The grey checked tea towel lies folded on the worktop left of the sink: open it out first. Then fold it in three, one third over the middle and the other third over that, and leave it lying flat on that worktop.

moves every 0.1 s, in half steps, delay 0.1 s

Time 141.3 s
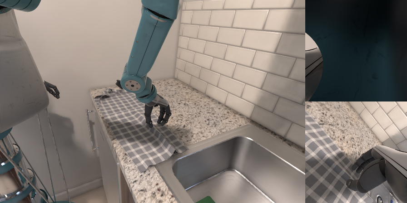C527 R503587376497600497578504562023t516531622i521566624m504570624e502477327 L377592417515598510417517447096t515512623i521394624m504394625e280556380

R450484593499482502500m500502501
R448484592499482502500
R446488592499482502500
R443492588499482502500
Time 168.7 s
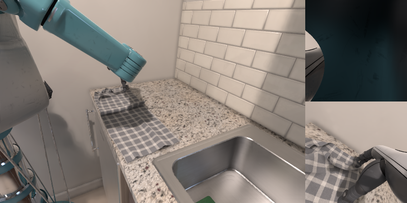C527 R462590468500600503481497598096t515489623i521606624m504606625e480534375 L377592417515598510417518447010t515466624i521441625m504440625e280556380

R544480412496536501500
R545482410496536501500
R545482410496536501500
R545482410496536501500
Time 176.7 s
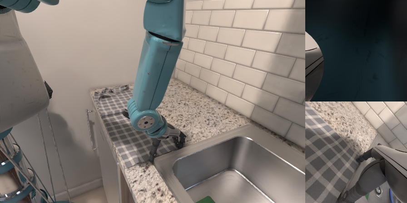C527 R514601354500600502583499556096t513488623i519603625m509610625e502484324 L377592417515598509417517447010t515466624i521441625m504440625e280556380

R497466501t502500500i502504499m494491500
R493458515t501497500i504502500m507511501
R494456519t501496499m510515500
R492460516m509512500
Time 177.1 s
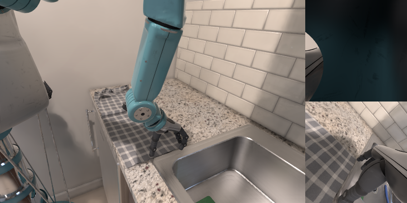C527 R514595353502600501586498551095t515490624i519606624m494594626e502478326 L377592417515598510417518447010t515466624i521441625m504440625e280556380

R493468515i501500500m505506499
R496478513
R496488511m501501500
hold
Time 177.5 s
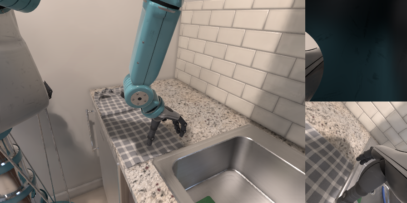C527 R512588356502600501586498550096t516488623i521606624m503606625e501471328 L377592417515598510417518447010t515466624i521441625m504440625e280556380

hold
hold
hold
hold
hold
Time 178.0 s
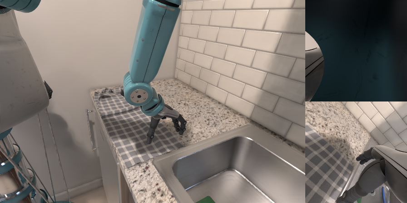C527 R512587357502600501586498550096t516488623i521606624m504606625e501471328 L377592417515598510417518447010t515466624i521441625m504440625e280556380

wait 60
Rt500508502i500494502m500498500
Rt500513502i500488502m500492500
Rt500516501i500485501m500488500
Rt499512500m500488500
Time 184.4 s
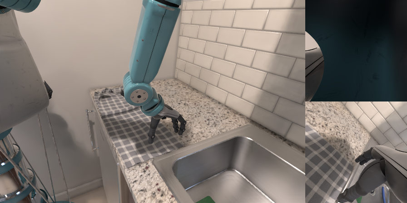C527 R512587357502600501586498550093t516494624i521600626m504603625e501471328 L377592417515598510417518447010t515466624i521441625m504440625e280556380

Rt499510500i500492499m500488500
Rt500505500i500491500m500488500
Rt500506500i500496500m500490500
Ri500495500m500495500
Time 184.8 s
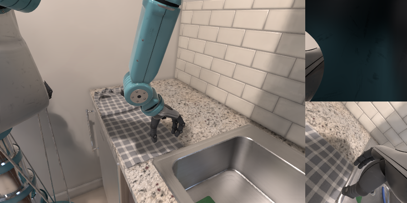C527 R512587357502600501586498550064t515508625i521586625m504588625e501471328 L377592417515598510417518447010t515466624i521441625m504440625e280556380

Rt500502500i500498500m500499500
Rt501509499i500493499m500498499
Rt500501500i500499500m500499500
hold
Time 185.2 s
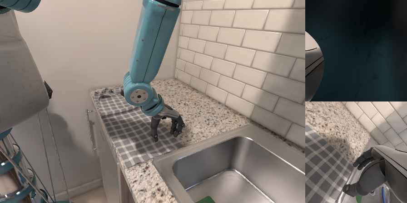C527 R512587357502600501586498550051t516515624i521579625m504582625e501471328 L377592417515598510417518447010t515466624i521441625m504440625e280556380

hold
R494508498500502500500
R487518496
R481530494499504502500
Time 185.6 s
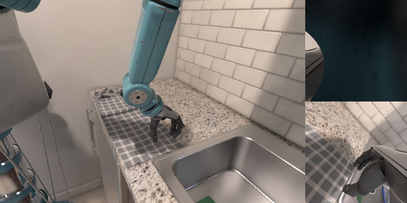C527 R511588356502600501587498550054t515513625i521581626m504582625e501472328 L377592417515598510417518447010t515466624i521441625m504440625e280556380

R477536492499506502500
R479532493499506502500
R483526494499504502500
R491514497
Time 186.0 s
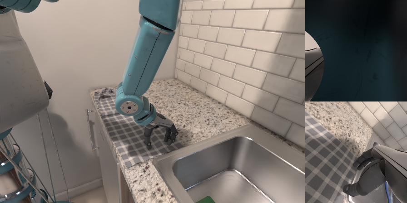C527 R507595355500600500588500547054t515513625i521581626m504582625e502479325 L377592417515598510417517447010t515466624i521441625m504440625e280556380

R496506499
hold
hold
hold
R500510500
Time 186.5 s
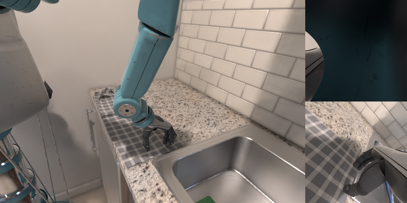C527 R506596355500600500589500546054t515513625i521581626m504582625e502482325 L377592417515598510417518447010t515466624i521441625m504440625e280556380

R499520502
R497518501
R500508500
R500504500
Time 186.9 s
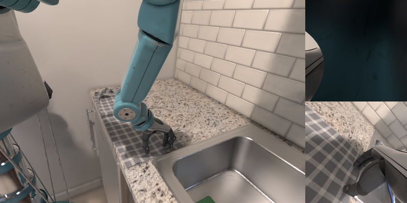C527 R506599355500600500589500546054t515513625i521581626m504582625e502485324 L377592417515598510417518447010t515466624i521441625m504440625e280556380

R500506500
R500506500
R500504500
hold
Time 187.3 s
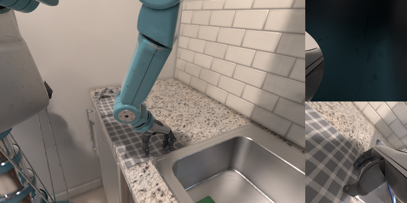C527 R506600355500600500589500546054t515513625i521581626m504582625e502486323 L377592417515598510417518447010t515466624i521441625m504440625e280556380

R500502500
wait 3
R500504500
Rm500499500
R500504500499500502500
hold
R500506500i500501500
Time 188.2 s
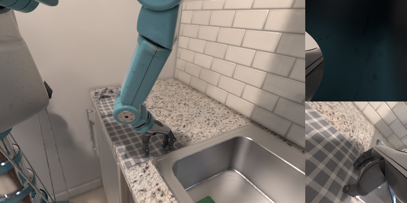C527 R506601355500600500589500546054t515512625i521581626m504581625e502486323 L377592417515598510417518447010t515466624i521441625m504440625e280556380

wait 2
Rt500505500i500495500m500495500
R498506499500500500500
Ri500495500
R498504499500500500500t500505500i500495500m500495500
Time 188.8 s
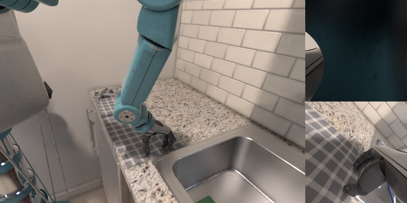C527 R506601355500600500589500546052t515513625i521579626m504579625e502486323 L377592417515598510417518447010t515466624i521441625m504440625e280556380

Ri500495500
R501506498t501505500i500494500m500496501
Rt501505500i500494500m500496501
Rt501505500i500494500m500495500
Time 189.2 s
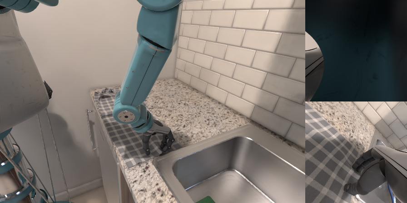C527 R506601355500600500589500546043t515516625i521573626m504573625e502486323 L377592417515598510417518447010t515466624i521441625m504440625e280556380

Rt500506500i500494500m500495500
R500506500t500506500i500494500m500495500
Rt500506500i500493500m500495500
Rt500507499i500493499m500495500
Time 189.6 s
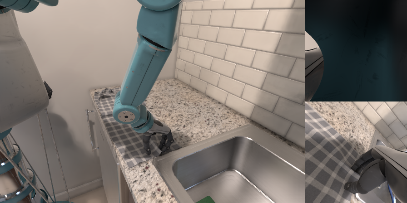C527 R506601355500600500589500546033t515519625i521566626m504568625e502486323 L377592417515598510417518447010t515466624i521441625m504440625e280556380

Rt500507499i500493499m500495500
Rt500507499i500493499m500495500
R501504498i500495500m500495500
Rt500505500i500495500m500496500
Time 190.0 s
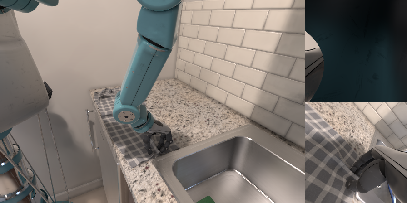C527 R506601355500600500589500546023t515524624i521560625m504562625e502486323 L377592417515598510417518447010t515466624i521441625m504440625e280556380

Rt500505500i500495500m500496500
R500506500t500505500i500494500m500495500
Rt500506500i500494499m500495500
Rt500507500i500493499m500495500
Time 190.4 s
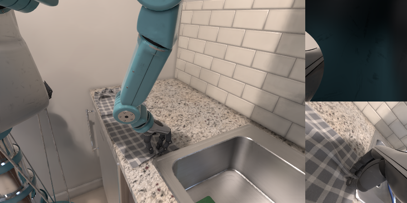C527 R506601355500600500589499546013t515528625i521555626m504556625e502486323 L377592417515598510417518447010t515466624i521441625m504440625e280556380

Rt500507500i500493498m500494500
Rt500503499i500498499
Rm500494499
Rt501516496i499491497m501496498
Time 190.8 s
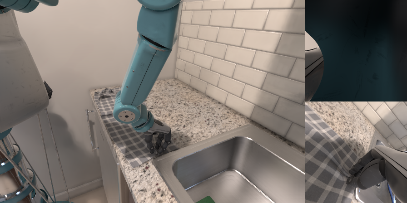C527 R506601355500600500589499546006t515530625i522551626m504552626e502486323 L377592417515598510417518447010t515466624i521441625m504440625e280556380

Rt502527491i498484493m501493495
R500500500t504535486i497478490m501491494
R499498497
R499494496
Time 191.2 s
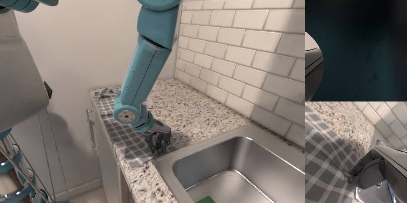C527 R506600355500600500589500546001t515534624i520550625m504550625e502486323 L377592417515598510417518447010t515466624i521441625m504440625e280556380

R499486489i498479490m501490495
R503480486t504532486m501490495
R507480485t504533486m501489495
R509486486
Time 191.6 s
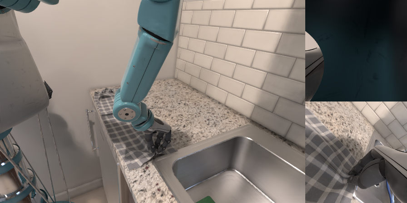C527 R506598353500600500589500546000t515534625i521548625m505550625e502483324 L377592417515598510417518447010t515466624i521441625m504440625e280556380

R506492489i497480490
hold
hold
hold
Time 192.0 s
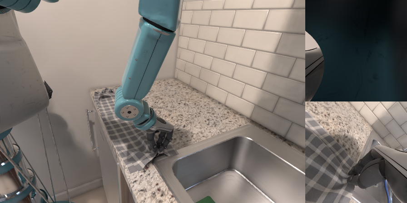C527 R507596351500600500589500546000t516534625i522548625m508550626e502480325 L377592417515598510417518447010t515466624i521441625m504440625e280556380

R503502492
R506502483
R508502477
R508502475t503534485
R508502475
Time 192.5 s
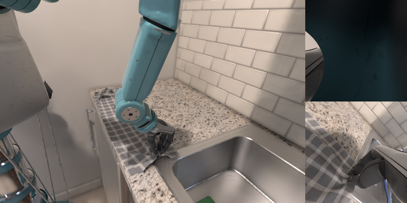C527 R508596349500600500589500546000t516534625i522548625m508550626e502480325 L377592417515598510417518447010t515466624i521441625m504440625e280556380

R507502479
R504500489
hold
hold
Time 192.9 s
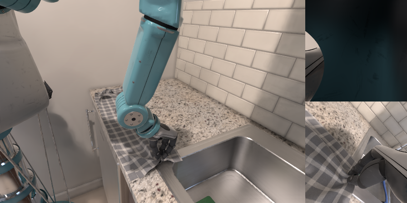C527 R510596344500600500589500546000t516534625i522548625m508550626e502479325 L377592417515598510417518447010t515466624i521441625m504440625e280556380

hold
hold
hold
hold
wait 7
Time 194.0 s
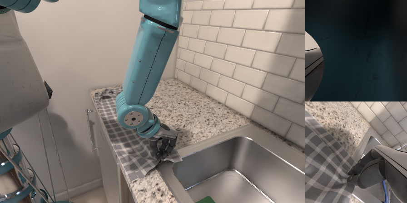C527 R510596344500600500589500546000t516534625i522548625m508550626e502479325 L377592417515598510417518447010t515466624i521441625m504440625e280556380

hold
hold
hold
hold
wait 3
